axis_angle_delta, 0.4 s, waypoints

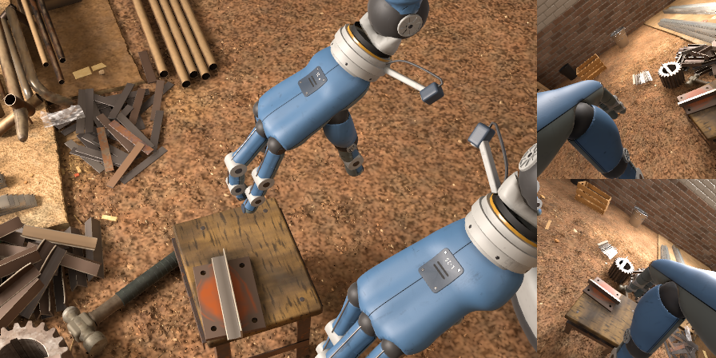R 640 -321 379, 1 0 -100, 99 -10 1, 154, tips 26 -17 196, 41 166 199, 11 168 200, -19 64 106. L 674 -2 431, 0 0 -100, -100 0 0, 154, tips 26 17 196, 37 -167 198, 7 -168 200, -22 -169 194. Camera 976 305 1259, -26 -57 -78, -91 42 -1

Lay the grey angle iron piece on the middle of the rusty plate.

done
